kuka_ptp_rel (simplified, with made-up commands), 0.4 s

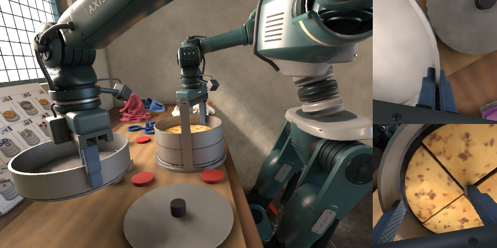R joints 80 13 -97 105 -99 87 -56, 347 6 108, -4 -6 -100, 51 86 -7, 91. L joints 101 53 -120 81 100 -70 70, 514 363 128, 0 0 -100, -70 71 0, 3. Torso joints 431. Base. Camera 333 678 306, 6 -96 -28, -100 -5 -6

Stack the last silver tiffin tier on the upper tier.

R: PTP_REL {A1 -0.64, A2 -2.18, A3 0.85, A4 0.24, A5 -4.05, A6 -3.68, A7 2.59}
L: GRIP(0.0)
